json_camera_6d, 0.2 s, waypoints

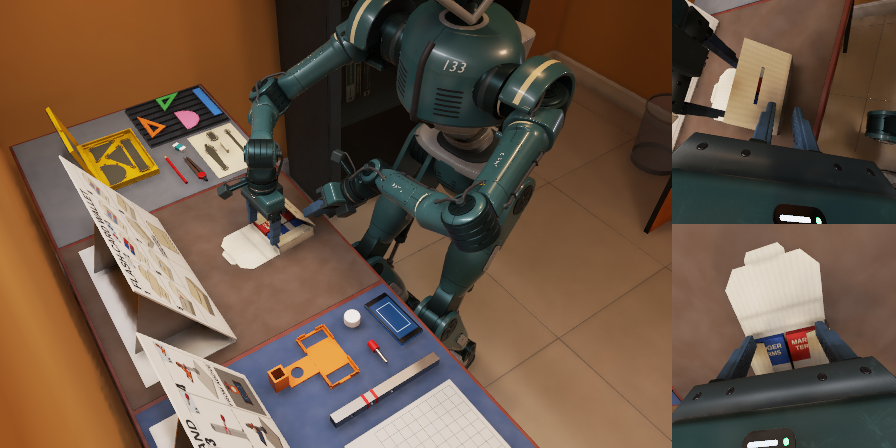R -167 9 1404, -6 74 67, -61 -55 57, 83. L -54 -28 1432, -70 35 62, 66 0 75, 24. Base. Camera 1032, -1 -71 -71
{"right": {"position": [-0.167, 0.009, 1.404], "rotation": [-0.789, 0.377, -0.485, -0.612, -0.553, 0.565], "gripper": 0.083}, "left": {"position": [-0.054, -0.028, 1.432], "rotation": [-0.268, -0.935, 0.231, 0.660, -0.004, 0.751], "gripper": 0.024}, "base": [0.000, 0.000, 0.000]}

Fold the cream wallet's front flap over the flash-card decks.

{"right": {"position": [-0.167, 0.010, 1.406], "rotation": [-0.786, 0.384, -0.484, -0.616, -0.553, 0.562], "gripper": 0.083}, "left": {"position": [-0.068, -0.018, 1.428], "rotation": [-0.275, -0.935, 0.224, 0.668, -0.018, 0.744], "gripper": 0.024}, "base": [0.000, -0.001, 0.000]}
